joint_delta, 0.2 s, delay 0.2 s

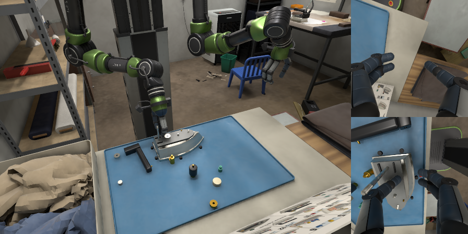R joints -42 -21 114 -29 -64 -131, 332 -59 881, 0 0 -100, -100 1 0, 34, tips 0 -26 145, 12 26 147, -12 25 146. L joints 23 -3 121 -41 -105 -116, 381 421 1018, 0 0 -100, -20 98 0, 60, tips 0 39 137, 12 -38 138, -12 -38 138. Torso joints 749. Base. Camera 975 -220 1419, -76 27 -59, 36 93 -4

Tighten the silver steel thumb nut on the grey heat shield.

R473505498489484525501t500499500i500501500m500500500 L500500500500500500499t500500500i500501500m500501500 B500500500
